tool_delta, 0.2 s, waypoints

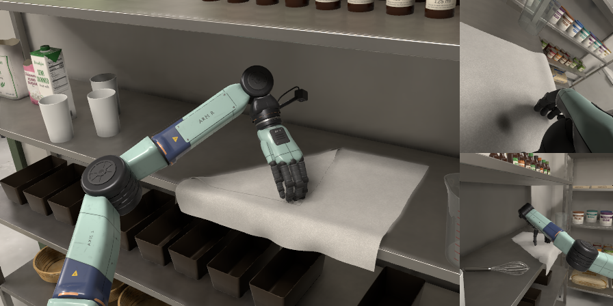R 86 625 1022, 1 100 -1, 41 -1 -91, 70, tips 16 4 124, 21 89 125, 4 89 125, -13 89 122, -27 90 109. Camera 640, -4 46 89, 100 8 0

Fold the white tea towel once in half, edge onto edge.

R500494504500499500485t499508501i500491500m500493500r500491500l500490500
